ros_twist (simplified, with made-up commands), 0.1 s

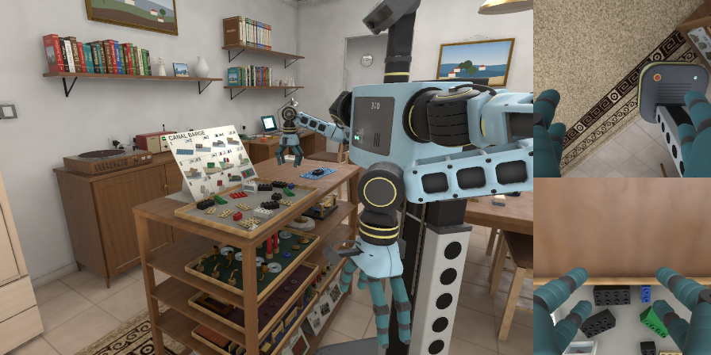R 175 -555 108, 0 -1 -100, -71 70 0, 63, tips 19 -40 131, 19 39 132, -19 39 131, -19 -39 131. L 284 342 59, 0 0 -100, 0 -100 0, 112, tips 19 66 131, 19 -66 131, -19 -66 131, -19 66 131. Base. Camera 544 734 421, -19 -94 -27, -98 20 -2

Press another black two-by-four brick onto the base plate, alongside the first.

right_twist: {linear: {x: 0.122, y: 0.075, z: -0.066}, angular: {x: 0.00, y: 0.00, z: 0.00}}
right_gripper: {position: 0.072}
right_thumb: {thumb_x: 0.000, thumb_y: 0.000, thumb_z: 0.000}
right_index: {index_x: 0.000, index_y: 0.000, index_z: 0.000}
right_middle: {middle_x: 0.000, middle_y: 0.000, middle_z: 0.000}
right_ring: {ring_x: 0.000, ring_y: 0.000, ring_z: 0.000}
left_twist: {linear: {x: 0.000, y: 0.000, z: 0.000}, angular: {x: 0.00, y: 0.00, z: 0.00}}
left_gripper: {position: 0.112}
left_thumb: {thumb_x: 0.000, thumb_y: 0.000, thumb_z: 0.000}
left_index: {index_x: 0.000, index_y: 0.000, index_z: 0.000}
left_middle: {middle_x: 0.000, middle_y: 0.000, middle_z: 0.000}
left_ring: {ring_x: 0.000, ring_y: 0.000, ring_z: 0.000}
cmd_vel: {linear: {x: 0.000, y: 0.000}, angular: {z: 0.00}}
